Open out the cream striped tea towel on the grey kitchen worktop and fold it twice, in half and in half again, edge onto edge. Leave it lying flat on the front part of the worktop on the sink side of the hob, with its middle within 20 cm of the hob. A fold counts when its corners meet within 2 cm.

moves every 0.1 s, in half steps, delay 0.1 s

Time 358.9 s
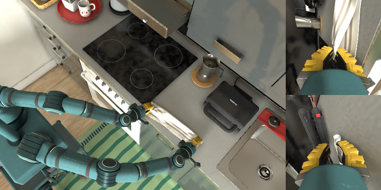C564 R581825338569538562472592474019e471774292 L520825388576538553469593479000e410765368

hold
hold
hold
hold
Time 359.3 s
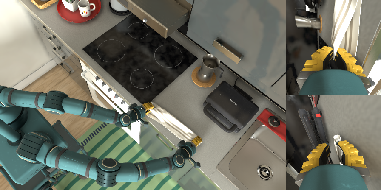C564 R581825338569538562472592474019e471774292 L520825388576538553469593479000e410765368

hold
hold
hold
hold
hold
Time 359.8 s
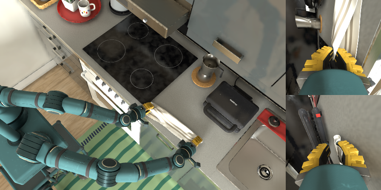C564 R581825338569538562472592474019e471774292 L520825388576538553469593479000e410765368

hold
hold
hold
hold
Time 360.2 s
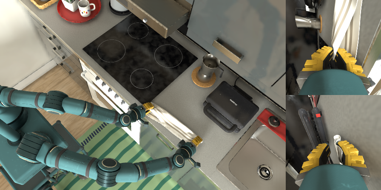C564 R581825338569538562472592474019e471774292 L520825388576538553469593479000e410765368

hold
hold
hold
hold
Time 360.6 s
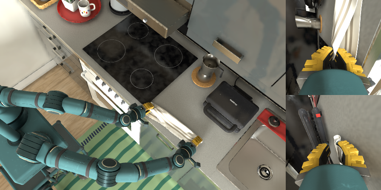C564 R581825338569538562472592474019e471774292 L520825388576538553469593479000e410765368

hold
hold
hold
hold
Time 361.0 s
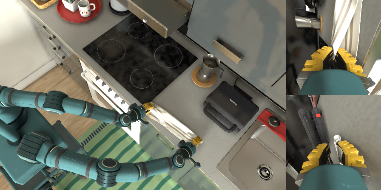C564 R581825338569538562472592474019e471774292 L520825388576538553469593479000e410765368

hold
hold
hold
hold
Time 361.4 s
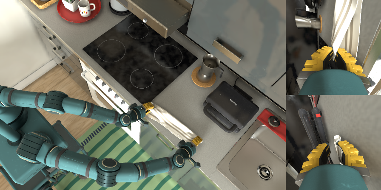C564 R581825338569538562472592474019e471774292 L520825388576538553469593479000e410765368

hold
hold
L499500497500496500500
L496500495500492500500
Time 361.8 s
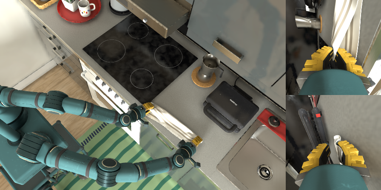C564 R581825338569538562472592474019e471774292 L520825388576538553469593479000e410765368

L493500492500486500500
L492500489500484500500
L492502489500484500500
L493500492500488500500
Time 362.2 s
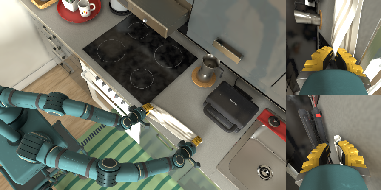C564 R581825338569538562472592474019e471774292 L519825386570538560471593476000e410767367

L496500495500494500500
hold
hold
hold
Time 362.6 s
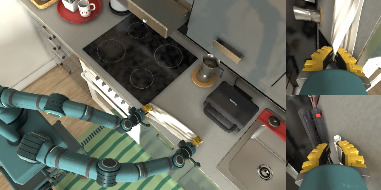C564 R581825338569538562472592474019e471774292 L518825385568538563472593474000e410769367

hold
hold
hold
hold
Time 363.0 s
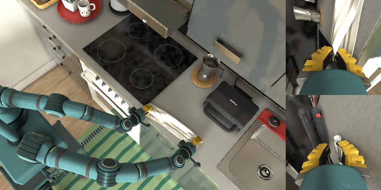C564 R581825338569538562472592474019e471774292 L518825385568538563472593474000e410769367

hold
hold
hold
hold
hold
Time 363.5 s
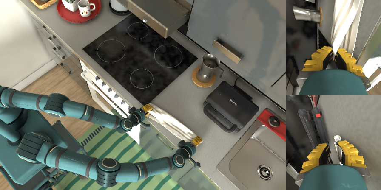C564 R581825338569538562472592474019e471774292 L518825385568538563472593474000e410769367

hold
hold
hold
hold
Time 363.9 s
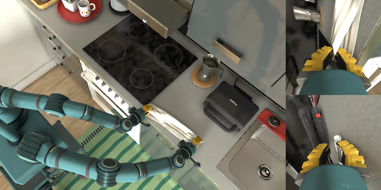C564 R581825338569538562472592474019e471774292 L518825385568538563472593474000e410769367

hold
hold
hold
hold
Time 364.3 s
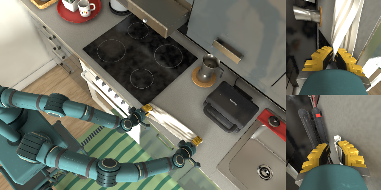C564 R581825338569538562472592474019e471774292 L518825385568538563472593474000e410769367

hold
hold
hold
hold
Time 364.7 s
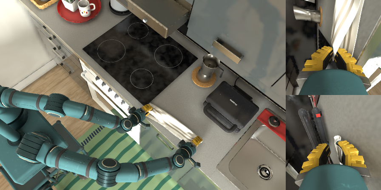C564 R581825338569538562472592474019e471774292 L518825385568538563472593474000e410769367

hold
hold
hold
hold
